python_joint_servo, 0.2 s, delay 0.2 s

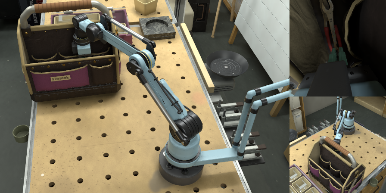R joints -32 57 92 0 90 -59, 472 301 123, 0 0 -100, 100 3 0, 11. Camera -702 251 1030, 72 -12 -68, -16 -99 1
arm.servo_j([-0.567, 0.997, 1.606, 0.004, 1.572, -1.030])
arm.gripper.move(0.011)

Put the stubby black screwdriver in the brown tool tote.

arm.servo_j([-0.585, 0.917, 1.389, -0.017, 1.539, -1.012])
